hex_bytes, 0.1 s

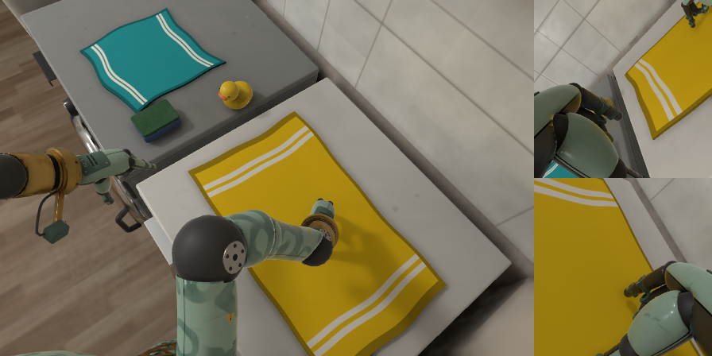R 133 685 230, 0 100 1, 48 -1 88, 57, tips 13 -9 104, 13 85 105, 5 37 62. L -199 558 258, 11 99 10, -74 14 -65, 53, tips 13 6 104, 13 -84 106, 5 -37 63. Camera 710, 5 90 44, 100 -6 0

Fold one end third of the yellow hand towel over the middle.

80080180E8008008004B0800800800800800800800800800800800800800800800554800800800800800800800800800
